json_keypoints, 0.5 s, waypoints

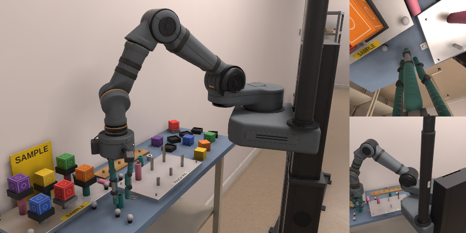R 444 365 38, 0 0 -100, 0 -100 0, 33. Base. Camera 46 1133 543, 27 -92 -29, -96 -28 0
{"arm": {"points": [444.4, 364.9, 158.0, 444.4, 391.5, 38.1, 444.5, 338.9, 38.0]}, "base": [0.0, 0.0, 0.000]}

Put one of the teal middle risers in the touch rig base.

{"arm": {"points": [444.1, 364.7, 150.8, 444.5, 388.7, 31.0, 444.6, 342.1, 30.7]}, "base": [0.0, 0.1, 0.000]}
